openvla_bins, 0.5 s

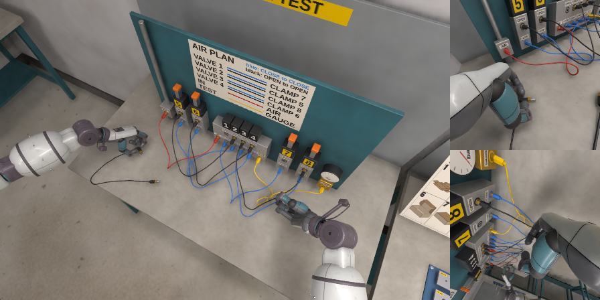R 179 166 1009, -76 -55 35, 5 48 87, 8, tips 24 38 133, 26 78 135, 9 54 93. L -392 -2 1305, 28 61 74, -66 68 -32, 8, tips 24 -38 133, 26 -78 135, 9 -54 93. Base. Camera 1949, -3 -47 -88

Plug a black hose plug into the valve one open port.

128 128 128 128 128 128 17 128 128 128 128 128 128 128 128 128 128 131 134 128 128 128 14 128 126 128 128 128 128 128 128 128 128 128 128
